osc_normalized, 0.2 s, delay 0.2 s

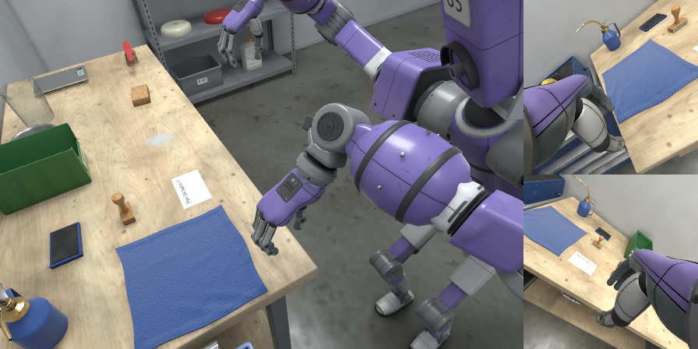R 405 -448 415, 0 0 -100, 100 0 0, 48, tips 15 15 124, 21 78 125, 4 78 125, -12 78 122. L 554 -36 276, 0 0 -100, -100 3 0, 48, tips 15 -15 124, 21 -79 125, 4 -79 125, -12 -78 122. Camera 715 290 767, -28 -67 -69, -88 47 -10

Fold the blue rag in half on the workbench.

[0.000, 0.000, 0.000, 0.000, 0.000, 0.000, 0.09, 0.000, 0.000, 0.000, 0.000, 0.000, 0.000, 0.000, 0.000, 0.000, 0.000, 0.000, 0.000, 0.206, 0.022, -0.151, 0.005, 0.000, -0.006, 0.18, -0.003, 0.002, 0.001, 0.000, -0.005, 0.003, 0.000, 0.001, 0.002, 0.000, 0.000, 0.000]
